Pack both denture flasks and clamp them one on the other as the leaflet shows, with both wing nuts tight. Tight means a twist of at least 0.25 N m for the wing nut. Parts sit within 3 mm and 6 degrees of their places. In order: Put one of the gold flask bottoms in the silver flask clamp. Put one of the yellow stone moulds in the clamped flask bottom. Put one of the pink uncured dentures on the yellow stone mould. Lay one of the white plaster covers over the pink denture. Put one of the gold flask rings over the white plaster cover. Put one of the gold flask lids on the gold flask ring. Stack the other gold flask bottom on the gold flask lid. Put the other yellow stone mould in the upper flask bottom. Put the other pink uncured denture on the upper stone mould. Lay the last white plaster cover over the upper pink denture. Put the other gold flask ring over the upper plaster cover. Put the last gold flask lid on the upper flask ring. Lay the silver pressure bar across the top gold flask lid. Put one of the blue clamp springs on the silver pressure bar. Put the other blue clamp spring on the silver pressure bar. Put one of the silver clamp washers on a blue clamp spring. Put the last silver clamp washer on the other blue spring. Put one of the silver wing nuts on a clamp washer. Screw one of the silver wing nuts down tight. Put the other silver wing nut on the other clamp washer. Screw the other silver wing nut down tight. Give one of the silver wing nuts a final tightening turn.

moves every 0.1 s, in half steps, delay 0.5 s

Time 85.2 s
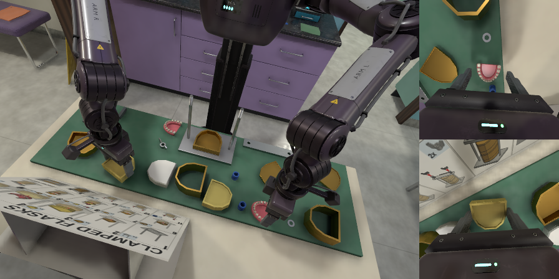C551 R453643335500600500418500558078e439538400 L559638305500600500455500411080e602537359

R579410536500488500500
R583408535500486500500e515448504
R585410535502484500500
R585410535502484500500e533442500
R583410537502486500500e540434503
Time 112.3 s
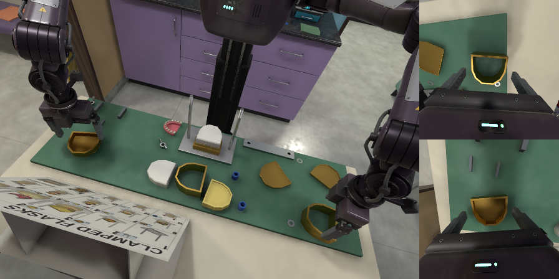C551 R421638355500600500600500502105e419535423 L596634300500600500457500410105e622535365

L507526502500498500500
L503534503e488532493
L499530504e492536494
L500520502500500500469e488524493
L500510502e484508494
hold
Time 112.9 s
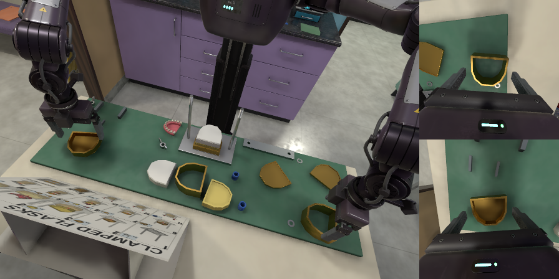C551 R421638355500600500600500502105e419535423 L597635300500600500458500409105e622535365

hold
L501496504
hold
L501496504
L501484504
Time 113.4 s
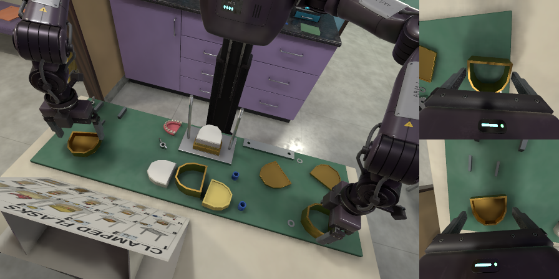C551 R421638355499600500600501502105e419536423 L597642300501600500458501409105e621541364

L498468507500502500500
L476446520498512500500
L456428538498522500500
L437420552500532500500
L424422562502540500500
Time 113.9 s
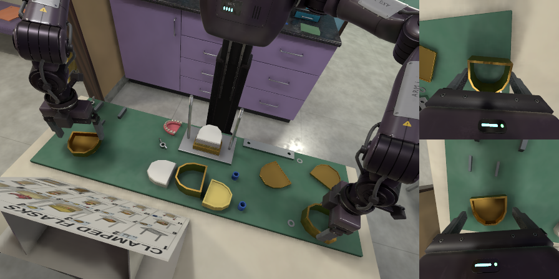C551 R421638355500600500600500502105e419536423 L597642300501600500458500409089e621541364

L419424563502542500500
L417422563500544502500e484458500
L415424566500544502500e474442502
L415424566500542500500e460430504
L418424567500542500500e454434505
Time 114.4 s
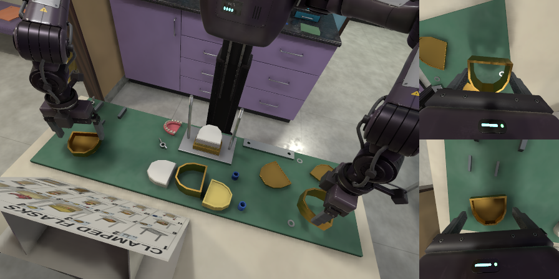C551 R421637355499600500600501502105e419536424 L588628307501600499444500417089e626532367

L417422565502544500500e449434508
L417424565502544500500e443436512
L415426566500544502500e444444514
L413432566500544502500e439442519
L410442569500544500500e429446519
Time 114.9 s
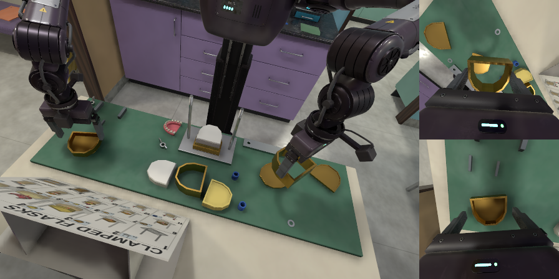C551 R421638355500600500600500502105e419536423 L565608324500600499416500446089e622518369

L407460574500544500500e425464512
L405482575500544500500e423482504
L417524565500536502500e428504491
L437564552502528501500e437528476
L468596528502516501500e454554464
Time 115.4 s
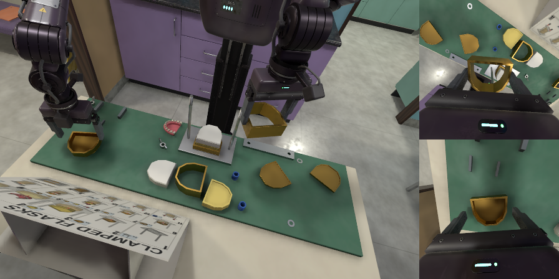C551 R421638355500600500600500502105e419536423 L542588342500600500401500486089e609500374

L494614508e470564460
L504612501e473562465
L504596501e473554476
L503566503
L503538503
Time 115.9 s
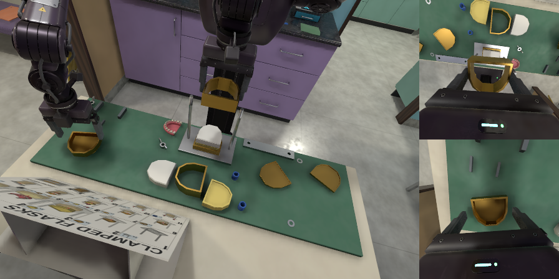C551 R420638355500600500600500502105e419535423 L518590361501600500403501523089e590498373

L504522501
L504516501
L504510499
L504504499
L504500501
